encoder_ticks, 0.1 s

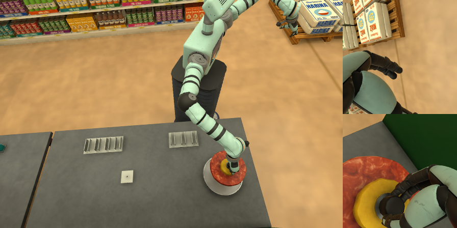R joints 82 99 -104 80 -101 66 -147, 405 -605 1061, -20 27 -94, 57 -75 -34, 25, tips 12 20 105, 20 57 105, 6 58 105. L joints 102 82 -81 111 121 -119 70, 437 344 1239, -28 53 -80, -93 6 36, 75, tips 13 4 104, 20 -83 106, 5 -83 105. Torso joints 354. Base. Camera 303 -954 2051, -28 43 -86, 89 46 -6
2982,3175,864,2964,899,2796,376,25,12,20,105,20,57,105,6,58,105,3205,2976,1124,3311,3429,695,2840,75,13,4,104,20,-83,106,5,-83,105,354,0,0,2048

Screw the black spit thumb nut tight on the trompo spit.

2989,3164,863,2968,834,2873,600,10,14,31,102,19,51,104,5,54,104,3206,2976,1124,3311,3429,695,2840,75,12,5,105,19,-83,106,5,-83,105,354,0,0,2048
